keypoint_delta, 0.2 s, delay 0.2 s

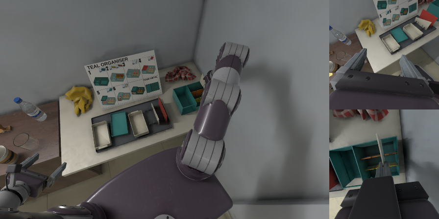R 267 780 645, -11 95 28, 94 0 34, 2. L -433 616 136, 4 63 78, 93 27 -26, 94. Base. Head -30 59. Camera 920, 0 86 51, 100 0 0

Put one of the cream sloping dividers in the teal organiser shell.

R500531500505499503497499500 L500500500500500500500500500 B500500500
